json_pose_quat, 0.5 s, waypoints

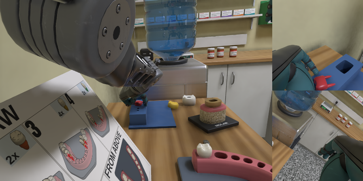R 590 -160 344, 0 0 -100, 100 0 0, 96, tips 15 -12 123, 21 106 124, 4 106 125, -13 107 122. L 660 296 65, 53 -23 -82, -40 -92 0, 30, tips 15 -16 125, 15 -78 125, 6 -44 67, -10 -41 59. Base. Camera -13 237 323, 95 9 -29, 7 -99 -8
{"right": {"position": [0.590, -0.160, 0.344], "rotation": [0.000, -0.707, -0.707, 0.000], "gripper": 0.096, "thumb": [0.015, -0.012, 0.123], "index": [0.021, 0.106, 0.124], "middle": [0.004, 0.106, 0.125], "ring": [-0.013, 0.107, 0.122]}, "left": {"position": [0.660, 0.296, 0.065], "rotation": [0.061, 0.934, -0.194, 0.294], "gripper": 0.030, "thumb": [0.015, -0.016, 0.125], "index": [0.015, -0.078, 0.125], "middle": [0.006, -0.044, 0.067], "ring": [-0.010, -0.041, 0.059]}, "base": [0.000, 0.000, 0.000]}

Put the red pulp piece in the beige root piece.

{"left": {"position": [0.661, 0.296, 0.067], "rotation": [0.062, 0.934, -0.195, 0.294], "gripper": 0.019, "thumb": [0.015, -0.024, 0.123], "index": [0.016, -0.071, 0.125], "middle": [0.006, -0.045, 0.064], "ring": [-0.010, -0.041, 0.058]}}
